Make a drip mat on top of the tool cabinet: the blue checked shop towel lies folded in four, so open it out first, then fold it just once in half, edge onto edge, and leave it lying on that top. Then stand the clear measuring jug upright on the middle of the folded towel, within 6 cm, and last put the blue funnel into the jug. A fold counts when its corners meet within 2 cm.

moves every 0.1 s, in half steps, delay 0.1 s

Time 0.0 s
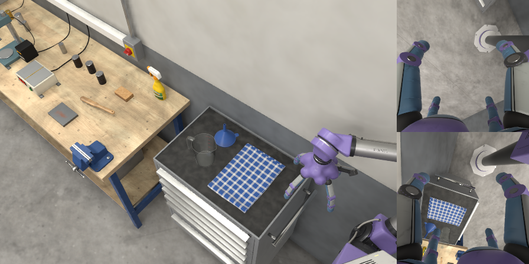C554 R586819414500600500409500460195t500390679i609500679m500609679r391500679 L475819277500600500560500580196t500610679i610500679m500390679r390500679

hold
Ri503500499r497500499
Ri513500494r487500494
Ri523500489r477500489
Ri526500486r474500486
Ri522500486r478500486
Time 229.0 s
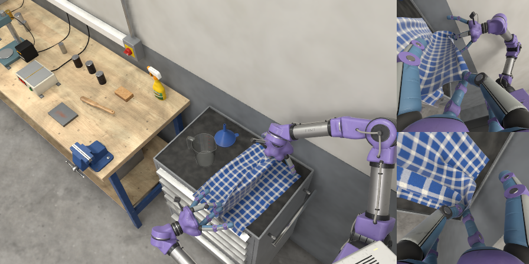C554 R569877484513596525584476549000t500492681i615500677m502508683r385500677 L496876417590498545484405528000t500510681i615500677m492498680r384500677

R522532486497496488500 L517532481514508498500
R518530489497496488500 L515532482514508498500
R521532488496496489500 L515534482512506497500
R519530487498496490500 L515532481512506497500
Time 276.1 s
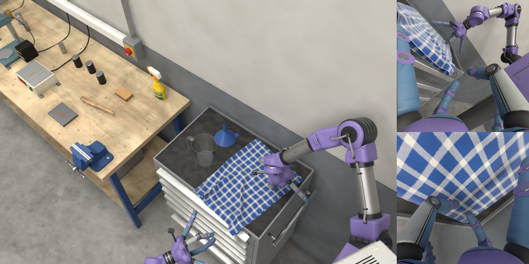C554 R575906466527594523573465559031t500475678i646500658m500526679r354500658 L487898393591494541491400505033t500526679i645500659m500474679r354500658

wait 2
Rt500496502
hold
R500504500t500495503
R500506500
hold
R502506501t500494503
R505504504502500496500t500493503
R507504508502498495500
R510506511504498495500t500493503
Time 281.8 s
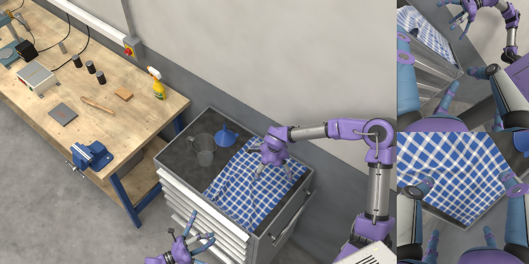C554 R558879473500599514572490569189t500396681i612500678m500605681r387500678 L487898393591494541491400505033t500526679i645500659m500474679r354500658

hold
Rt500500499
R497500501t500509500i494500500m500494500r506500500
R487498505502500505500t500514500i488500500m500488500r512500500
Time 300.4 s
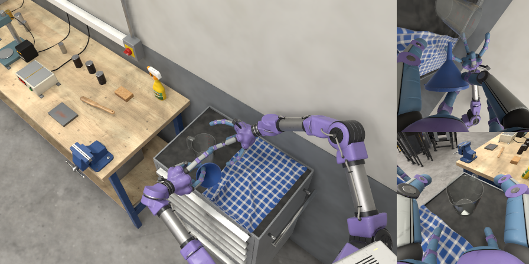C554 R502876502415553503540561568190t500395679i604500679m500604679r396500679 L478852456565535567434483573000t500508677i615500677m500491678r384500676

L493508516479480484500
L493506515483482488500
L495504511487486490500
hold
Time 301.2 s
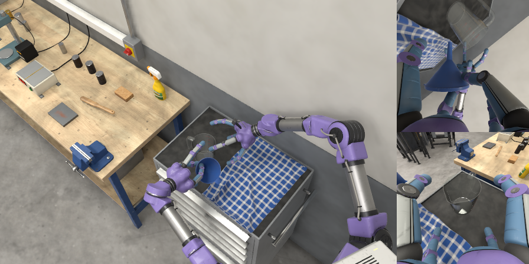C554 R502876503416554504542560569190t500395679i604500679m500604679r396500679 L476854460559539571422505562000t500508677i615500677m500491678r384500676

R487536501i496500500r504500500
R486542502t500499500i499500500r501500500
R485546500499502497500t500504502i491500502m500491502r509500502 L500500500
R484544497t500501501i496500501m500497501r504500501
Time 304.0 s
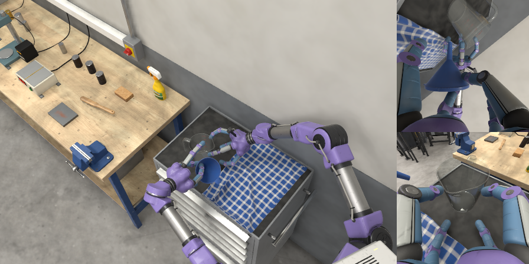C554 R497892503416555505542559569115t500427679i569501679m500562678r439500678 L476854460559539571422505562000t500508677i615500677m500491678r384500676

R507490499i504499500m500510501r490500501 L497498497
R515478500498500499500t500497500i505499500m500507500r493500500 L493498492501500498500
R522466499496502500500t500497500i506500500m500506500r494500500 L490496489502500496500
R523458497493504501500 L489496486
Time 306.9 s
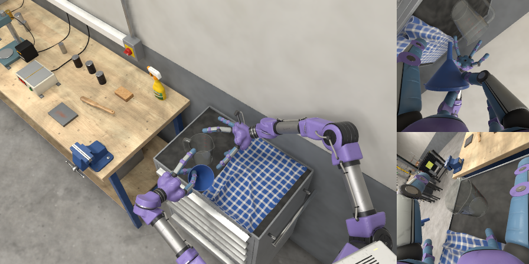C554 R497875503410544504544590497195t500389679i644500660m500610679r356500659 L468852449562533572422509563000t500508678i615500677m500492678r384500676

Rt500514500m500488500
hold
Rt500511500m500489500
Rt500506500m500489500
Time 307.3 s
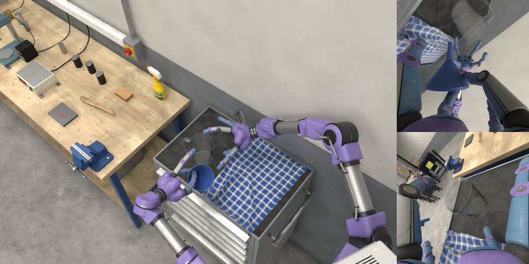C554 R497875503410544504544590497177t500402679i644500659m500598679r354500657 L468852449562533572422509563000t500508678i615500677m500492678r384500676

Rt500505500m500489500
Rt500505500m500489500
Rt500506500m500489500
Rt500507500m500489500
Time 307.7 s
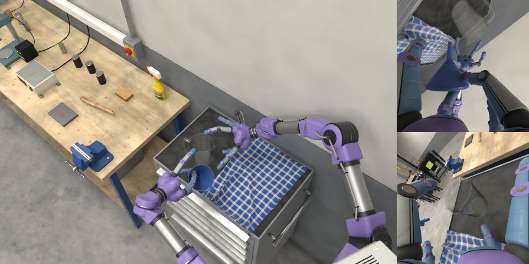C554 R497875503410544504544590497158t500408679i644500659m500586679r354500657 L468852449562533572422509563000t500508678i615500677m500492678r384500676

Rt500508500m500489500
Rt500508500m500489500
Rt500508500m500489500
Rt500508500m500488500
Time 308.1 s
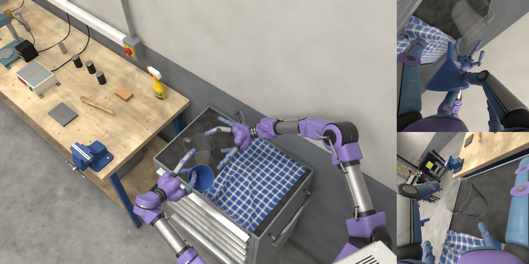C554 R497875503410544504544590497135t500418679i644500659m500573679r354500657 L468852449562533572422509563000t500508678i615500677m500492678r384500676

Rt500508500m500488500
Rt500508500m500488500
Rt500509500m500488500
Rt500511500m500487500
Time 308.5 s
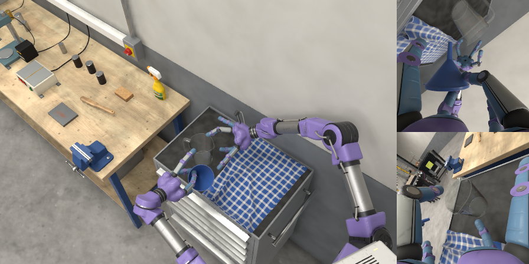C554 R497875503410544504544590497111t500428679i644500659m500559679r354500657 L468852449562533572422509563000t500508678i615500677m500492678r384500676

Rt500512500m500487500
Rt500512500m500494500
Rt500513500m500495500
Rt500513500
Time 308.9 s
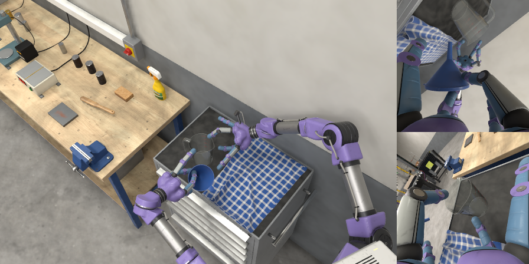C554 R497875503410544504544590497086t500441679i644500659m500547679r354500657 L468852449562533572422509563000t500508678i615500677m500492678r384500676

Rt500502499m500495499
Rt500506498i499500501m500489497r503500502
Rt500504500i502500498m499500500r501500500
Rr499500499
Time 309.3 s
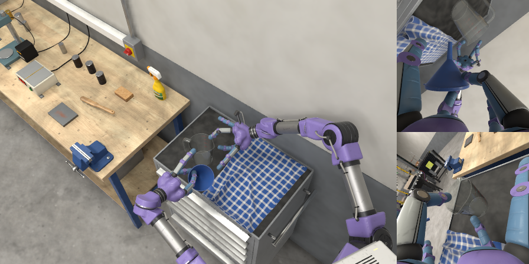C554 R497875503410544504544590497068t500452678i644500659m500539678r356500659 L468852449562533572422509563000t500508678i615500677m500492678r384500676

Ri502500498m500506501
Ri503500498
hold
R500504500i502500498
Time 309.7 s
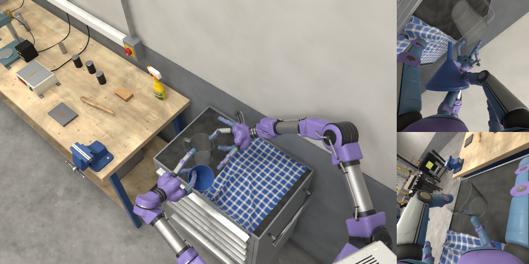C554 R497875503410544504544590497070t500455679i645500659m500545679r353500657 L468852449562533572422509563000t500508678i615500677m500492678r384500676

R497508501i501500499
R495516502
R493522501
R491526500
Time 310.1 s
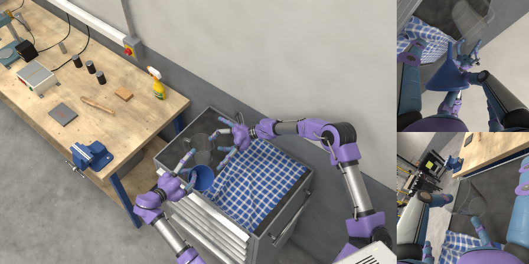C554 R496877503410544504544590497070t500455679i646500657m500545679r353500657 L468852449561533572422509563000t500508678i615500677m500492678r384500676

R491526500
R491528500
R493528501
R493524501
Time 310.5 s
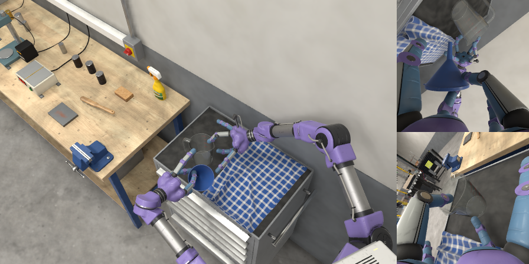C554 R494883503410544504544590497070t500455679i646500657m500545679r353500657 L468852449561533572422509563000t500508678i615500677m500492678r384500676

R494520499
R496512498
R498506499503500499500
hold
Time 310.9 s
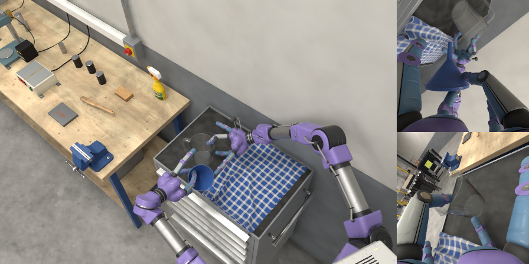C554 R493887503410544504544590497070t500455679i646500657m500545679r353500657 L468852449561533572422509563000t500508678i615500677m500492678r384500676

hold
hold
R503502499499500497500
R504502500498500495500
R507504499499500493500
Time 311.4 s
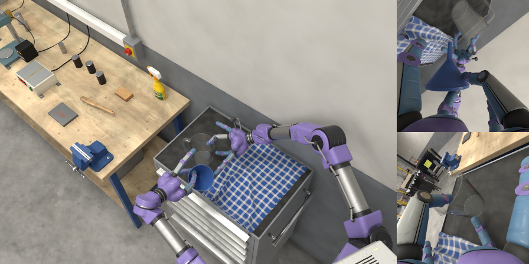C554 R493887503411545505545589498070t500455679i646500657m500545679r353500657 L468852449562533572422509563000t500508678i615500677m500492678r384500676

R507504499498502490500
R508504497499502488500
R509502500499500488500
R511502500499500488500
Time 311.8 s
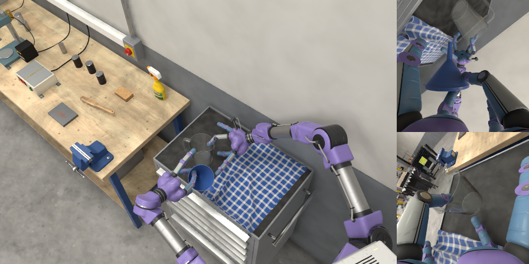C554 R495888503414550505550586497070t500455679i646500657m500545679r353500657 L468852449562533572422509563000t500508678i615500677m500492678r384500676

R511500500499500488500t500501499
R510500498500500489500
R511500500500500489500 Lm498521486
R512500499499500488500
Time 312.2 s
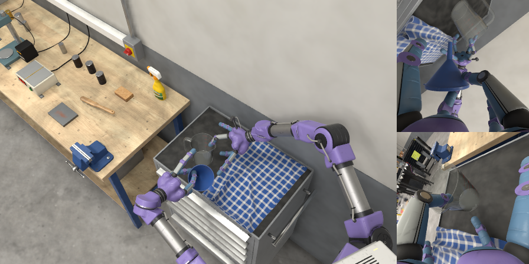C554 R497888503418557504557582496070t500455679i646500657m500545679r353500657 L468852449562533572422509563000t500508678i615500677m500492678r384500676

R512498499499500488500
R512498499499500488500
R513498499499498487500
R515496500499498488500
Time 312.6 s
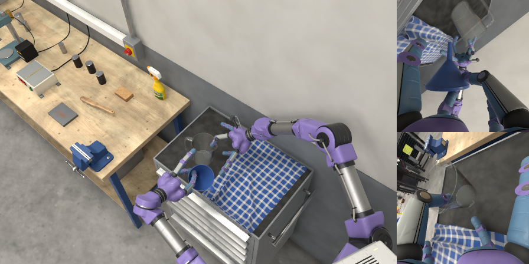C554 R500888503423563504563577496070t500455679i646500657m500545679r353500657 L468852449562533572422509563000t500508678i615500677m500492678r384500676

R515494500500500489500
R513494499500500491500t500501500
R509496500499500493500
hold
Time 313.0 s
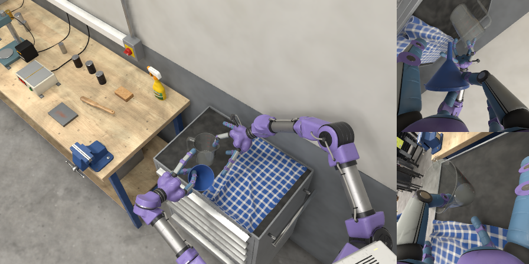C554 R503888503427569504569573496070t500455679i646500657m500545679r353500657 L468852449562533572422509563000t500508678i615500677m500492678r384500676

R502500501
hold
Rt500500501
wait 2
R504500500501500498500
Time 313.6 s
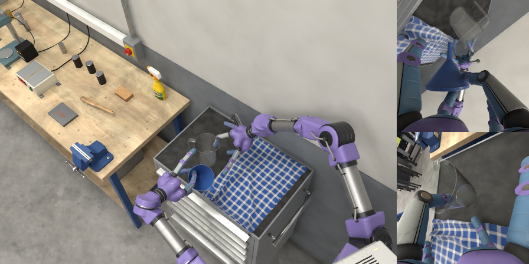C554 R504888503429570503570571496070t500455679i646500657m500545679r353500657 L468852449562533572422509563000t500508678i615500677m500492678r384500676

R509498500500500496500
R514498498500500496500t500500499
R518498499500500496500
R520498500499500493500
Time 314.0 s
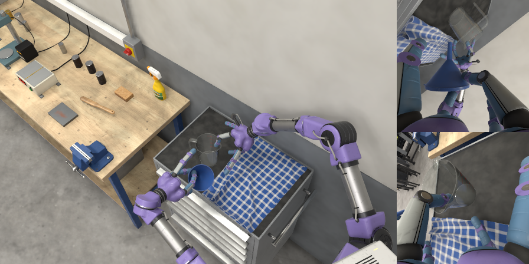C554 R506887502431572503572569496070t500455679i646500657m500545679r353500657 L468852449562533572422509563000t500508678i615500677m500492678r384500676

R522496501499500493500
R522496501501500494500
R522498501501500494500
R520498500501500494500
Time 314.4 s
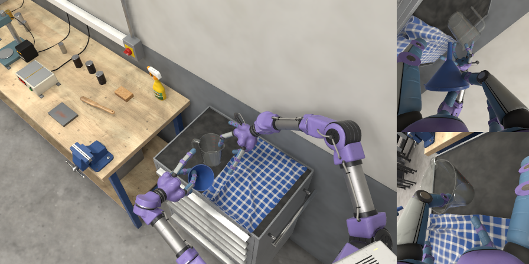C554 R511887503434575503575566496070t500455679i646500657m500545679r353500657 L468852449562533572422509563000t500508678i615500677m500492678r384500676

R517498501501500494500
R515498500501500494500 Lm499521486
R513498501
R502494501
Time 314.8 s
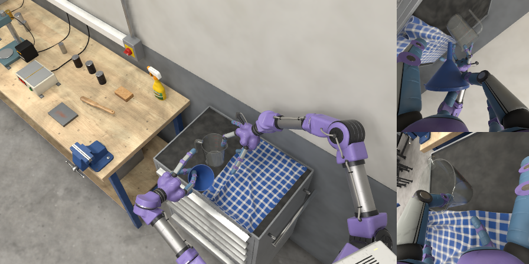C554 R514887503437578504578563496070t500455679i646500657m500545679r353500657 L468852449562533572422509563000t500508678i615500677m500492678r384500676

R491490500501500498500
R480486500
R476486500
R478488499
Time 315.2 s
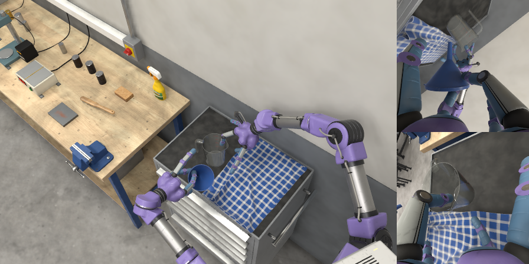C554 R512884503438578504578562496070t500455679i646500657m500545679r353500657 L468852449562533572422509563000t500508678i615500677m500492678r384500676

R483490499
hold
hold
R500500500
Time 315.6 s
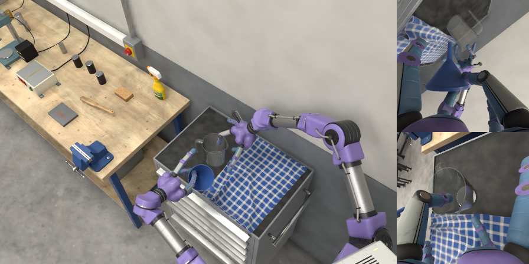C554 R509883503438579504578562496070t500455679i646500657m500545679r353500657 L468852449562533572422509563000t500508678i615500677m500492678r384500676

hold
Rt500505500m500495500
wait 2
Rt500505500m500495500
Rm500495500
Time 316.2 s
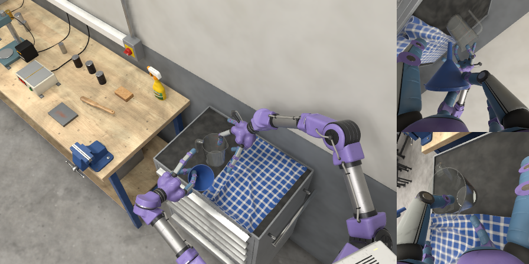C554 R509883503438578504578562496061t500460679i646500657m500540679r353500657 L468852449562533572422509563000t500508678i615500677m500492678r384500676

Rt500505500
Rt500505500m500495500
Rt500505500m500495500
Rt500505500m500495500
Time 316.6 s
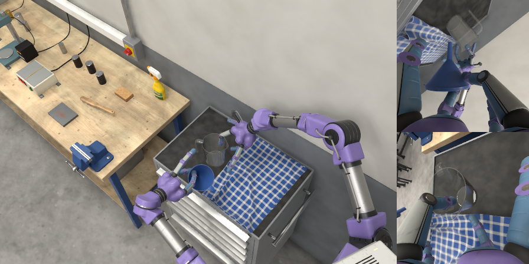C554 R509883503438578504578562496049t500466679i646500657m500535679r353500657 L468852449562533572422509563000t500508678i615500677m500492678r384500676

Rt500505500m500495500
Rt500505500m500495500
Rt500505500m500495500
Rt500505500m500495500
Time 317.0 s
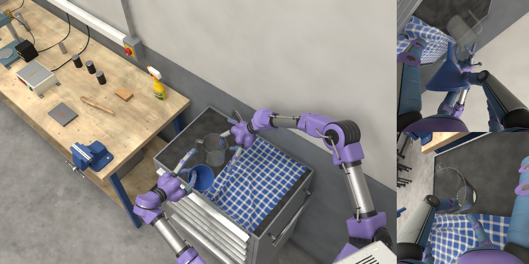C554 R509883503438578504578562496037t500472679i646500657m500529679r353500657 L468852449562533572422509563000t500508678i615500677m500492678r384500676

Rt500505500m500495500
Rt500505500m500495500
Rt500505500m500495500
Rt500505500m500495500
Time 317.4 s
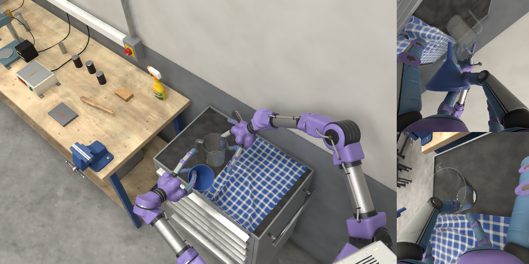C554 R509883503438578504578562496025t500479679i646500657m500523679r353500657 L468852449562533572422509563000t500508678i615500677m500492678r384500676

Rt500505500m500494500
Rt500505500m500494500
Rt500505500m500494500
Rt500505500m500494499
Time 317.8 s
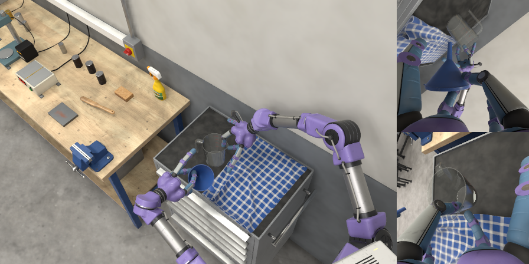C554 R509883503438578504578562496013t500485679i646500657m500517679r353500657 L468852449562533572422509563000t500508678i615500677m500492678r384500676

Rt500505500m500494499
Rt500500499m500494500
Rt500507496i498500502m500490495r503500502
Rt500514491i493500506m500481487r507500506
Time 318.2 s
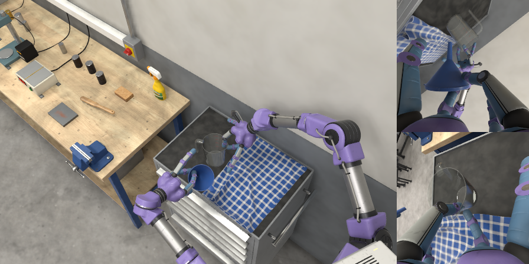C554 R509882503438579504578562496007t500486680i646500657m500513680r354500657 L468852449562533572422509563000t500508678i615500677m500492678r384500676

Rt500520488i493500506m500475481r507500506
Ri492500506m500477483r508500506
Ri492500506m500480487r508500506
Ri492500506r508500506 Lm500521485
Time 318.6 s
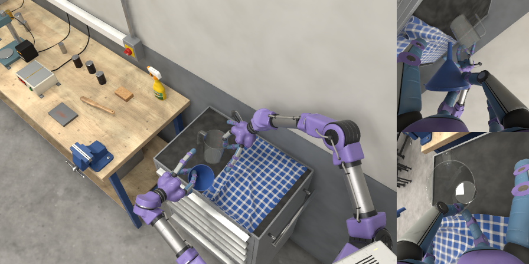C554 R509883503438579504579562496000t500489678i638500664m500508676r363500664 L468852449562533572422509563000t500508678i615500677m500492678r384500676

Rt500518488i492500505m500482488r508500505
Ri492500505m501483489r508500505
R500498500t500519488i492500505m501484490r508500505
R499488502499502502500i492500505r508500505 L496500498
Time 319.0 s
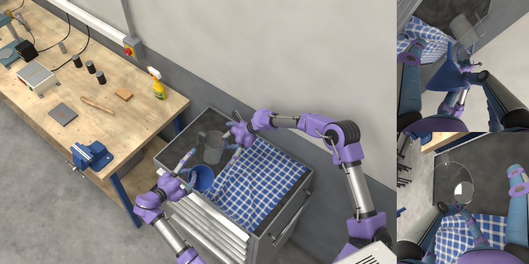C554 R509882503438579504579562496000t500489678i628500671m500507675r372500671 L468852449562533572422509563000t500509678i615500677m500492678r384500676

R497476503498506505500i491500505r509500505 L494500495
R493462501499510508500 L491498491502498501500
R490454498498514510500 L489498491
R488456492499516513500t500520487i497500501m501484490r503500501 L487500490502498501500
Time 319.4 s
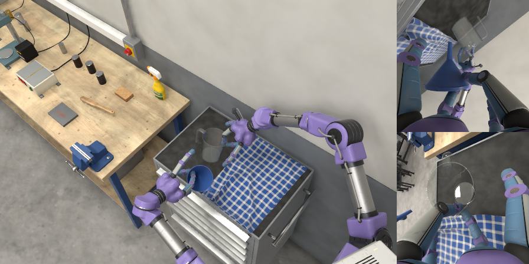C554 R508877503436576506576565491000t500489679i619500676m500507676r381500676 L467852448561533572422508562000t500508678i615500677m500492678r384500676

R485468489500516515500 L485498489
R486480483502516516500 L486500487502498501500
R488488479501518513500i499500500r501500500 L486500487
R495492476500518511500 L488502488502498501500
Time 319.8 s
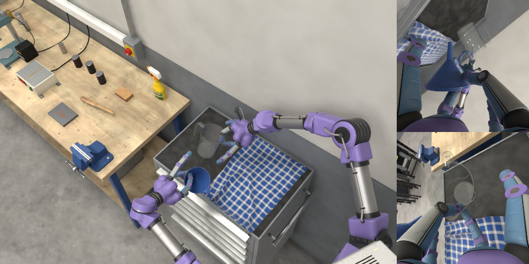C554 R505871501430571513569571483000t500489679i617500677m500507676r384500677 L464851446560532573421507561000t500508678i615500677m500492678r384500676

R503498475500520509500m501485491 L490498489
R511500472499522506500 L493500492502498501500
R515502467499522502500 L494498493
R517498466497520501500 L495502496
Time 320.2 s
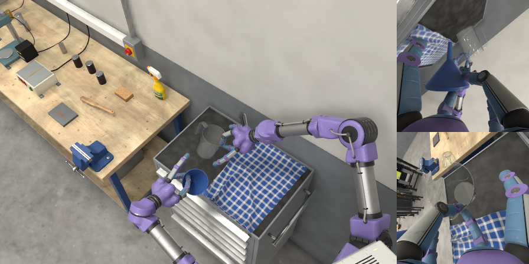C554 R505870495430566525560575472000t500489679i616500677m500507676r384500677 L462852444558532575420505560000t500508678i615500677m500492678r384500676

R520496465497520501500
R525494465496522500500
R528494462496522498500t500520486m502486491
R531492461495520498500
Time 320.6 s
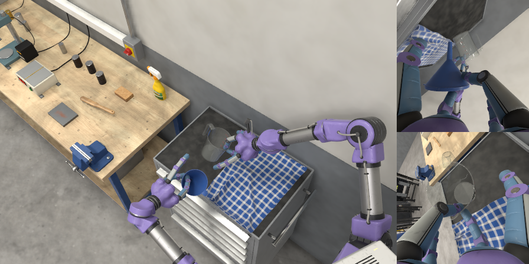C554 R510870488435567534555574461000t500489679i616500677m500507676r384500677 L461852444559532575420505560000t500508678i615500677m500492678r384500676

R533492460495520496500
R535492461495520496500
R537492462497520497500
R540496465496520494500m501486492
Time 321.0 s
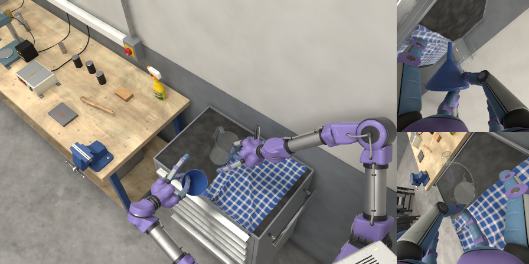C554 R518868480442570541550571450000t500490678i616500677m500507676r384500677 L461852443559532575420505560000t500508678i615500677m500492678r384500676

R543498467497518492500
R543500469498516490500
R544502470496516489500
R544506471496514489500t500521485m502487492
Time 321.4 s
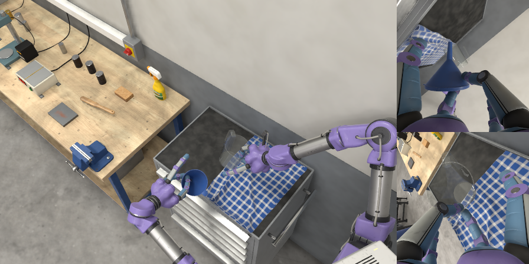C554 R528868474452574547547567442000t500490678i616500677m500508676r384500677 L461852444559532575420505560000t500508678i615500677m500492678r384500676

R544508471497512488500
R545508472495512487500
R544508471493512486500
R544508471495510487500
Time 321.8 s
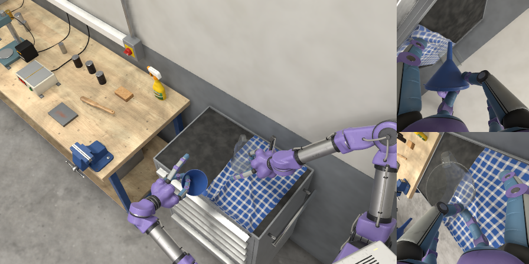C554 R536870468462579548547561436000t500490678i616500677m500508676r384500677 L461852444559532575420505560000t500508678i615500677m500492678r384500676

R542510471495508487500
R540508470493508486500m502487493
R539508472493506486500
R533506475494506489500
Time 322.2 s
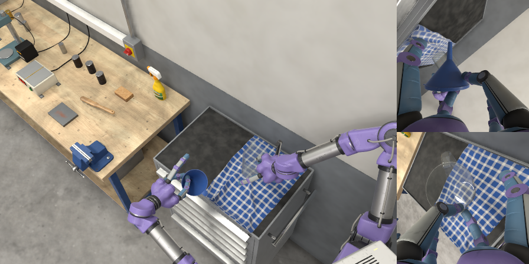C554 R546872462473584546548554431000t500490678i616500677m500508676r384500677 L461852444558532575420505560000t500508678i615500677m500492678r384500676

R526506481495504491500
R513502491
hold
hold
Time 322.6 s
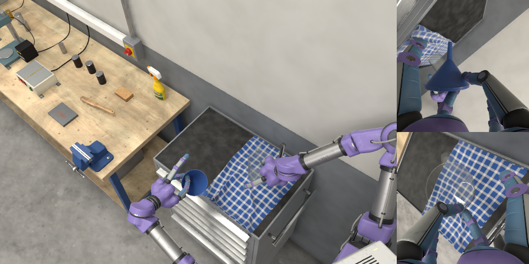C554 R552873458479587544549548428000t500490678i616500677m500508676r384500677 L461852443558532575420505560000t500508678i615500677m500492678r384500676

Rm502488494
R500500500
R500504500503502499500
R500508500t500522485
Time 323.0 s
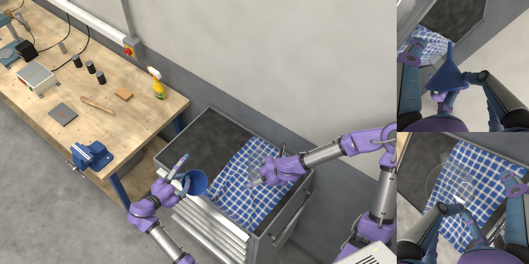C554 R552873458480587544549548427000t500490678i616500677m500508676r384500677 L461852444558532575420505560000t500508678i615500677m500492678r384500676

R498512499
R500516500
R500518500
R501518498503500499500
